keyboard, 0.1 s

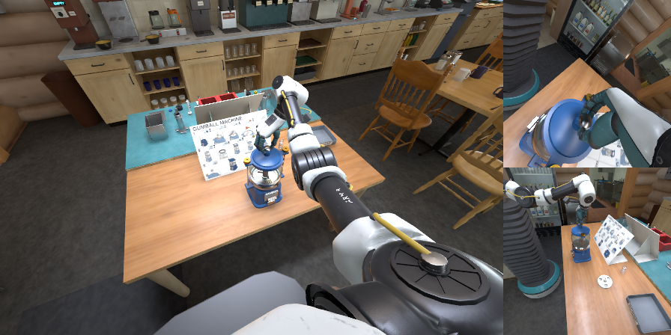R 62 520 568, -1 100 0, -89 0 -45, 23, tips 15 27 124, 24 66 125, 6 64 124, -10 43 56, -22 42 51. Base. Head -25 48. Camera 838, 0 75 67, 100 0 0

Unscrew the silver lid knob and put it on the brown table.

> d1 w1 e1 x14 thumb 0 -8 2 index 1 5 1 middle 0 3 1
